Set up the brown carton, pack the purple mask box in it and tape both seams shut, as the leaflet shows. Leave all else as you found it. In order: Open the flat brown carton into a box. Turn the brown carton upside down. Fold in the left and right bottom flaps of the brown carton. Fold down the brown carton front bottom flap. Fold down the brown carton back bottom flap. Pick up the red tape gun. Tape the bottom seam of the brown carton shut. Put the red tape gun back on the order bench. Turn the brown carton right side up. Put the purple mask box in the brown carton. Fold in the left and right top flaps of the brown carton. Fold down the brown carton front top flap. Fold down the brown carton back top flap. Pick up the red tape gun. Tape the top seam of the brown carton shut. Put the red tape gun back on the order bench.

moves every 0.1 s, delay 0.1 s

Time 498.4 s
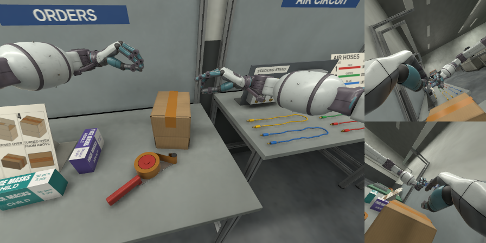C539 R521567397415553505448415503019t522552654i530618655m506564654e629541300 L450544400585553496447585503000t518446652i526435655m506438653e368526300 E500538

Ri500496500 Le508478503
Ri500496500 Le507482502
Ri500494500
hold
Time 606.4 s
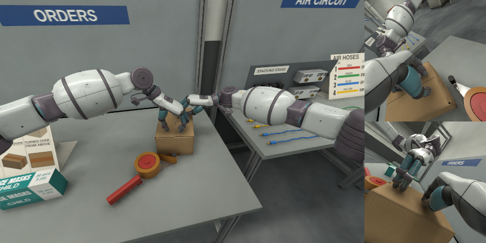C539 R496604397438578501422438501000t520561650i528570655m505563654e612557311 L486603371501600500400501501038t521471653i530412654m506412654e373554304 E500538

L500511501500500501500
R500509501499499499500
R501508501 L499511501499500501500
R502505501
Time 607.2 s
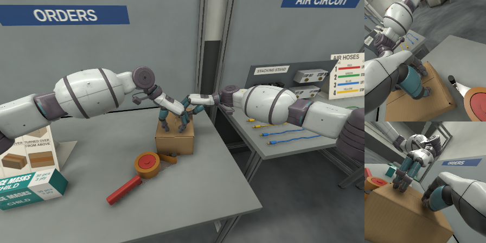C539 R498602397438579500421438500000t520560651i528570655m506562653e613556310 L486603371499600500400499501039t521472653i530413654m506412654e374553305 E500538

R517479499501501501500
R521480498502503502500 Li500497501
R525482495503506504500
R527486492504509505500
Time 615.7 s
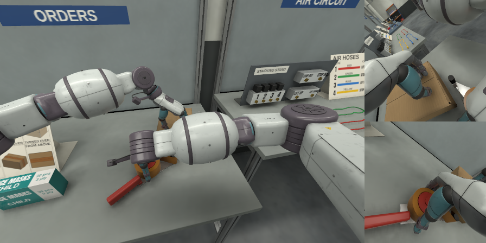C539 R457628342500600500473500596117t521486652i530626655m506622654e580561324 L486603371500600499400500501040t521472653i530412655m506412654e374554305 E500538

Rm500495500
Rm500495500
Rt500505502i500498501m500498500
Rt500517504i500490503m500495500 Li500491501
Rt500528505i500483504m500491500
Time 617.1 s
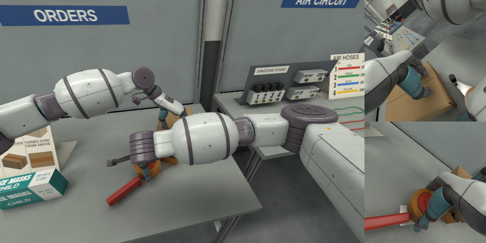C539 R457628342500600500474500597107t521489653i530621656m506614655e580561324 L486603371500600499400500501040t521472653i530412654m506412654e374554305 E500538

R504482496498500504500
R505479493498500505500
R509476493498501507500e520493495
R512475491497501508500
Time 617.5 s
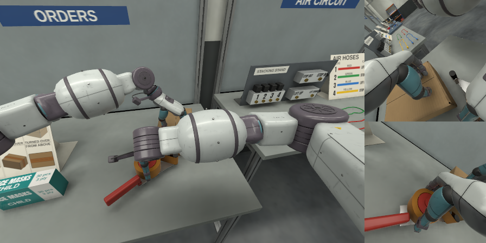C539 R459622339494600499474500597107t521489653i530620656m505613655e585560323 L486603371499600499400499501040t522472653i530412654m506412654e374554305 E500538

R518474491497501509500 Lm500499500
R523473490497502511500e541497483 Li500491502
R529475490496503513500 Lt499501501
R534476490496503513500e553500472
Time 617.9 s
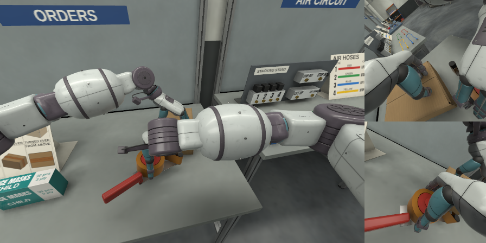C539 R465611335480598496476500597107t521489653i530620656m505613655e599558318 L486603371500600499400500501040t522472653i530411654m506412654e374554305 E500538

R538479491496504514500
R539480493496504514500t502532505i499485502m501491499e557501461
R541482497495504515500 Lt499502500
R542483499495504515500e555498450 Li500492501
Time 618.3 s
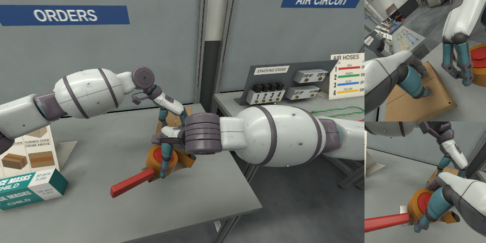C539 R479600330461592493482500598107t520489653i530620656m505613655e621558304 L486603371499600499400499501040t521472654i530412655m506411654e374553305 E500538

R543484502495505515500
R542484505496505515500e548493445
R542485509496505515500
R541485512496505515500
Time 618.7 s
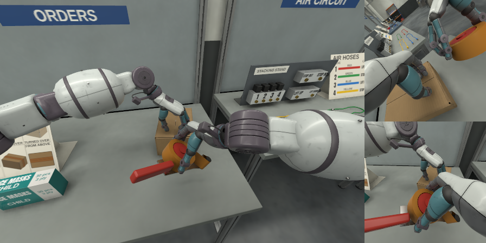C539 R494594330444582491487502599108t520489652i530620656m505613655e643557282 L486603371499600499400499501040t521472653i530412655m506411654e374553305 E500538

R539487514495505515500
R537487517495504515500t504532505i498485502
R535487520495504515500e519487464
R534486523495505514500 Li500491501
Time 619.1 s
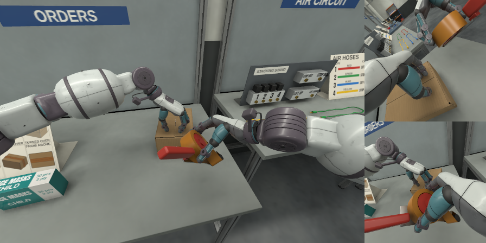C539 R511587336425566491493506600108t520489652i530620656m505613655e657554262 L486603371499600500400499501040t521472653i530412655m506411654e374554305 E500538

R531487526495505514500
R527488528495505513500
R523490530495505513500
R519490532495504512500
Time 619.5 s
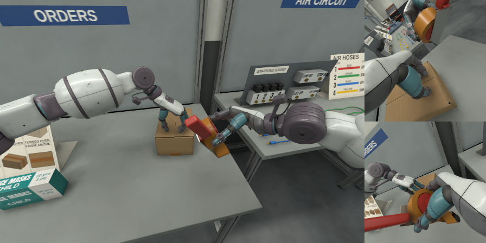C539 R524580346413549492498513599107t521489653i529620656m505613655e661550252 L486603371499600500400499501040t521472653i530412654m506411654e374554305 E500538

R514491534495504512500 Lt500501500
R510491536495504511500
R507492538494504510500e493505517
R504491539494504510500
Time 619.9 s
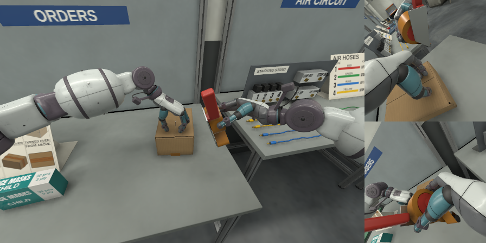C539 R529575358407535494501519598107t521489653i529620656m505613655e660552254 L486603371499600499400499501040t521472653i530412654m506411654e374554305 E500538

R500491540493504510500
R497492541493503509500
R495493542493503508500 Li500492502
R493494542493503507500e482505530
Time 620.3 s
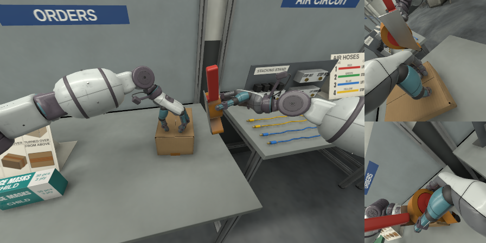C539 R530570376402519496502529596107t521489653i529620656m505613655e655556264 L486602371499600499400499501040t521472653i530412654m506411654e374553305 E500538

R490495541492503506500
R487494542492503506500
R486496541492502505500
R485496541492502504500
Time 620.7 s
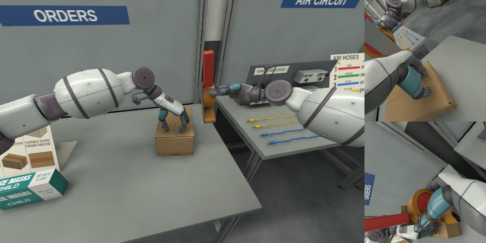C539 R526567393400510497501540592107t521489653i529620656m505613655e647559278 L486603371500600499400500501040t521472653i530412655m506411654e374554305 E500538

R484497540492502503500e474498533
R483498539491501503500
R483498539491501503500 Li501491501
R482500539491501502500
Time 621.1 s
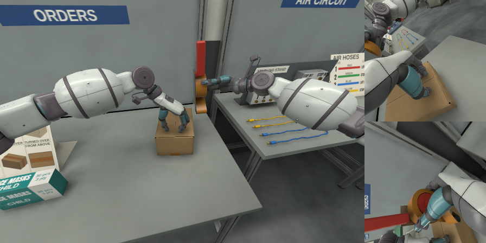C539 R519565410400504497500551586107t521489653i529620656m505613655e635561291 L486602371500600499400500501040t521472653i530412655m506411654e374554305 E500538

R482502538491501501500e467493530
R481503536491501501500
R481506535492501501500 Li500492501
R480510535492500500500 Lt499500500
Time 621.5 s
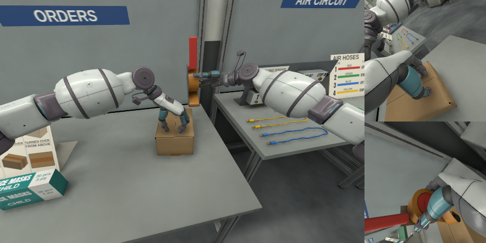C539 R512566423400501497498560580107t521489653i529620656m505613655e620560304 L486603371499600499400499501040t522472653i530412655m506411654e374554305 E500538

R480513535493500500500
R479516534493501500500e457497525
R479521533494501500500
R481523532495501500500
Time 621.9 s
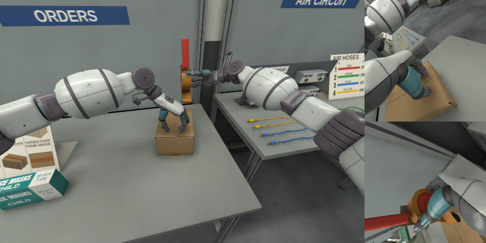C539 R503570438400500496497569573107t521489653i529620656m505613655e602560315 L486603371499600499400499501040t522472653i530412655m506411654e374554305 E500538

R482527529495501499500 Li500492501
R483529526495501499500
R485531520
R488533515498501500500
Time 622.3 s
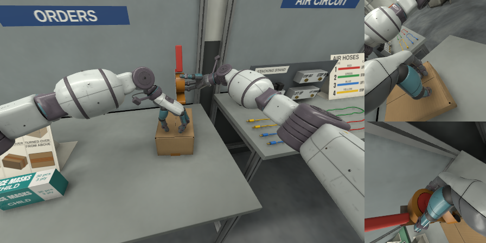C539 R495580450400500496497574567107t521489653i529620656m505613655e580561323 L486603371499600499400499501040t521472653i530412654m506411654e374554305 E500538

R493533509 Lm500501500
R496531504 Li499493501
R500528500
R501523498
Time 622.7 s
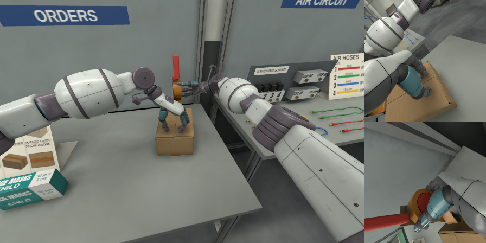C539 R491594455400500496497576565107t521489653i529620656m505613655e566565325 L486603371499600499400499501040t521472653i530411654m506412654e374554305 E500538

R502518498e506507498
R501515497
R501511498
R500506499499500500500 Li500493501
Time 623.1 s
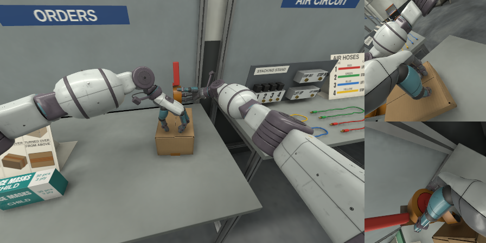C539 R491602453400500497498576565107t521489653i529620656m505613655e567569324 L486603371499600499400499501040t521472653i529411654m506412654e374554305 E500538

R500503501
hold
Rt502532505i499486502
Li501494502
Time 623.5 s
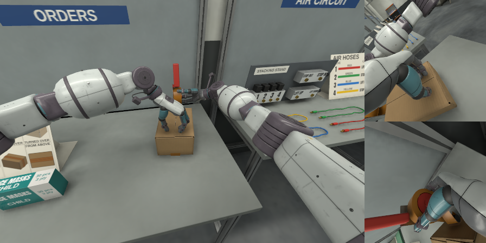C539 R491604453400500497498576565107t521489653i529620656m505613655e567569324 L486603371499600499400499501040t521472653i529411654m506412654e374554305 E500538

Lm500499500
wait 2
R500500500
R500500499 Lt500499500
R500500497
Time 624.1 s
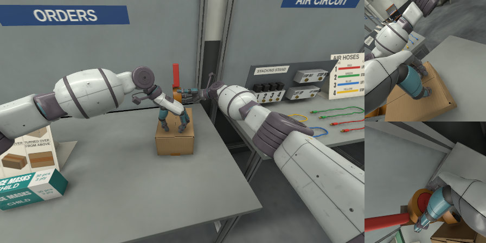C539 R491604453400500497498576565107t521489653i529620656m505614655e568569324 L486603371500600499400500501040t521473653i530412655m506411654e374554305 E500538

R500500495
R500499494 Li500494501
R500499495
R500499496
